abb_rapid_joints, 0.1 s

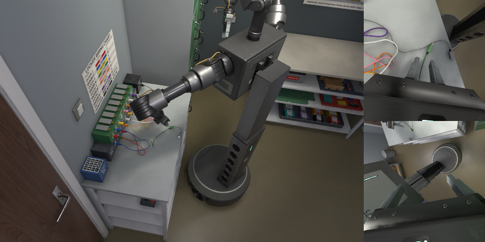R joints -38 142 51 134 -25 43 156, 317 -140 480, -34 43 -83, 59 -59 -55, 110. L joints 55 80 -105 117 -35 -7 28, 273 395 82, 2 -38 -93, -100 -5 0, 26. Torso joints 930. Base. Camera -506 1051 1348, 44 -46 -77, -68 -73 5
T_ROB_R: MoveAbsJ [-38.2,141.6,50.9,134.2,-25.4,42.8,155.6], vmax, fine, tool0;
T_ROB_R: g_MoveTo 110.0;
T_ROB_L: MoveAbsJ [54.6,79.5,-104.7,117.4,-34.7,-6.8,27.6], vmax, fine, tool0;
T_ROB_L: g_MoveTo 25.8;
Set_torso [930.0];
Set_base [0.0,0.0,0.0];

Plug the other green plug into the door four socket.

T_ROB_R: MoveAbsJ [-38.1,141.6,50.9,134.2,-25.4,42.8,155.6], vmax, fine, tool0;
T_ROB_L: MoveAbsJ [53.8,74.4,-105.0,116.2,-37.2,-5.6,18.7], vmax, fine, tool0;
